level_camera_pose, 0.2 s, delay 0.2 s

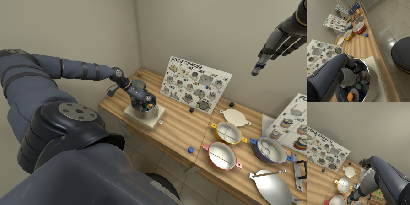R 319 195 308, 0 100 0, 64 0 77, 96, tips 15 -12 123, 21 106 124, 4 106 125, -13 107 122, -28 104 102. L -90 552 413, -1 100 0, -96 -1 28, 0, tips 15 -39 125, 17 -52 126, 6 -44 74, -10 -40 66, -22 -39 59. Base. Head 40 52. Camera 712, 0 78 62, 100 0 0
R580549327500600500564500577096t500500500i500500500m500500500r500500500l500500500 L477638353499600500404499528000t500500500i500500500m500500500r500500500l500500500 B500500500 E500500

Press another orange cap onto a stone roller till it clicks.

L477639353t501484494i503516494m500500495r500500495l501499497
